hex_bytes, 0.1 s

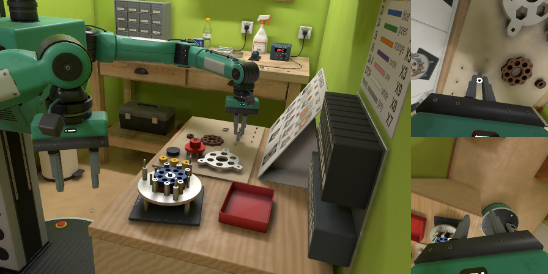R -203 321 502, 0 100 0, -96 0 -28, 46. L 147 458 1099, 0 100 0, -100 0 4, 13. Camera 503, 2 41 91, 100 -6 0

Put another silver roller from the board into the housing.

80080080080080080094D80980F780800800800E9D
